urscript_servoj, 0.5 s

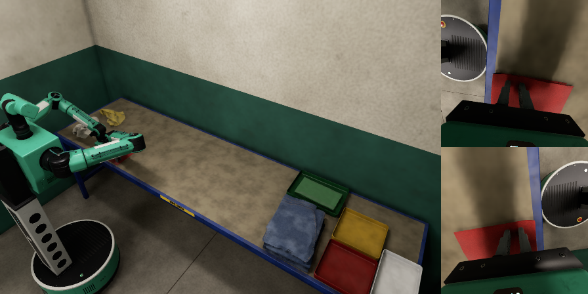R joints 87 25 -112 104 81 -69 -8, 515 -64 18, 0 0 -100, -100 0 0, 18. L joints 91 24 -116 104 84 -64 -9, 517 70 17, 0 0 -100, 100 0 0, 19. Torso joints 634. Base. Camera -437 -1599 1470, 64 44 -63, 56 -83 0
servoj([1.5172, 0.4304, -1.9469, 1.8132, 1.4187, -1.2000, -0.1465]) # right
rq_move(213) # right
servoj([1.5800, 0.4209, -2.0296, 1.8166, 1.4601, -1.1248, -0.1550]) # left
rq_move(211) # left
set_torso([0.634])
set_base([0.000, 0.000, 0.0000])

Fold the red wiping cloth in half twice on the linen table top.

servoj([1.5160, 0.4324, -1.9461, 1.8153, 1.4144, -1.1952, -0.1454]) # right
rq_move(222) # right
servoj([1.5791, 0.4180, -2.0323, 1.8168, 1.4519, -1.1247, -0.1482]) # left
rq_move(223) # left
